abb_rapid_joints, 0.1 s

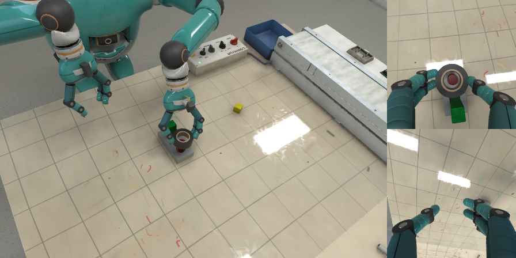R joints 140 76 -72 95 -75 99 123, 559 -210 192, 20 7 -98, -34 94 0, 44, tips 0 -31 146, 12 30 146, -12 30 147. L joints 138 38 -85 68 -94 75 -38, 699 -12 89, 44 -8 -90, -17 -99 1, 54, tips 0 37 145, 12 -33 147, -12 -34 147. Torso joints 267. Camera 1102 -325 774, -47 40 -79, 55 83 10
T_ROB_R: MoveAbsJ [139.7,76.2,-72.0,95.2,-74.8,99.0,123.3], vmax, fine, tool0;
T_ROB_R: g_MoveTo 44.1;
T_ROB_R: Set_thumb [0.0,-31.2,145.9];
T_ROB_R: Set_index [11.5,29.8,146.4];
T_ROB_R: Set_middle [-11.5,30.1,146.8];
T_ROB_L: MoveAbsJ [137.7,38.3,-85.3,68.0,-93.9,74.7,-38.0], vmax, fine, tool0;
T_ROB_L: g_MoveTo 54.0;
T_ROB_L: Set_thumb [0.0,37.4,145.3];
T_ROB_L: Set_index [11.5,-33.1,146.5];
T_ROB_L: Set_middle [-11.5,-34.3,146.7];
Set_torso [266.7];

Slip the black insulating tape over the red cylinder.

T_ROB_R: g_MoveTo 44.2;
T_ROB_R: Set_thumb [0.0,-31.3,145.9];
T_ROB_R: Set_index [11.5,29.9,146.4];
T_ROB_R: Set_middle [-11.5,30.0,146.0];
T_ROB_L: MoveAbsJ [137.7,38.1,-85.3,68.4,-94.0,74.6,-37.5], vmax, fine, tool0;
T_ROB_L: g_MoveTo 39.2;
T_ROB_L: Set_thumb [0.0,25.5,143.3];
T_ROB_L: Set_index [11.5,-24.4,145.3];
T_ROB_L: Set_middle [-11.5,-24.8,145.4];
